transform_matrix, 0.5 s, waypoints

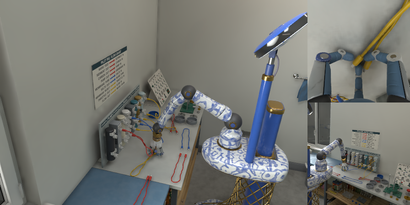R 564 16 2, 10 -14 -98, 95 -27 14, 27, tips 0 -21 132, 18 11 132, -19 11 132. Base. Camera 174 1535 1158, 23 -87 -43, -96 -27 2
matrix: 0.285 0.953 0.102 0.564 0.953 -0.270 -0.139 0.016 -0.105 0.137 -0.985 0.002; gripper: 0.027; thumb: 0.000 -0.021 0.132; index: 0.018 0.011 0.132; middle: -0.019 0.011 0.132
base: 0.000 0.000 0.000

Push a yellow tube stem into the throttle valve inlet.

matrix: 0.187 0.976 0.115 0.568 0.976 -0.172 -0.131 0.017 -0.108 0.137 -0.985 0.000; gripper: 0.029; thumb: 0.000 -0.023 0.134; index: 0.020 0.010 0.133; middle: -0.020 0.011 0.133
